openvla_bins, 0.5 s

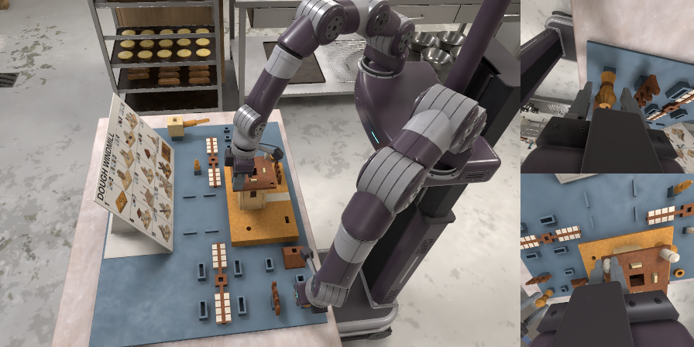R -64 25 1087, -18 67 72, -13 -74 66, 15. L 123 310 995, -8 36 93, -99 9 -12, 53. Base. Camera 1914, 5 -67 -74

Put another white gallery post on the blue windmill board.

128 113 119 129 128 128 24 130 118 104 128 128 128 145 128 128 128
